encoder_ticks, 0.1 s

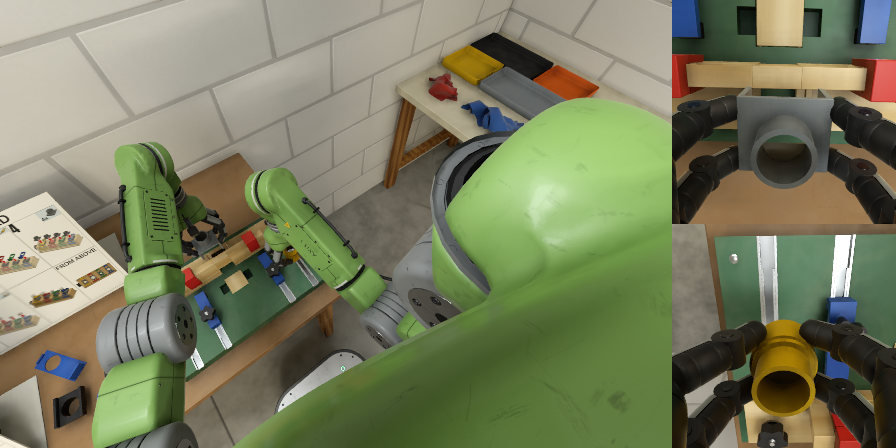R joints -9 -30 60 85 116 153 35, 401 -146 143, 0 0 -100, 0 100 0, 19, tips 19 -18 146, 18 17 146, -18 18 146, -18 -18 146. L joints -20 23 43 34 129 140 57, 553 12 155, -15 1 -99, 1 100 1, 49, tips 19 33 146, 18 -32 146, -18 -33 146, -18 32 146. Torso joints 848. Base. Camera 88 -43 818, 39 -31 -87, -61 -79 0
1941,1702,2736,3009,3367,3784,2450,19,19,-18,146,18,17,146,-18,18,146,-18,-18,146,1819,2309,2543,2436,3516,3637,2692,49,19,33,146,18,-32,146,-18,-33,146,-18,32,146,848,0,0,2048

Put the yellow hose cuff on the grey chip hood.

1941,1700,2737,3010,3367,3785,2449,4,18,-8,143,20,4,141,-16,4,141,-16,-4,141,1815,2327,2498,2453,3549,3595,2726,34,19,2,135,18,14,125,-18,12,125,-19,-13,125,848,0,0,2048
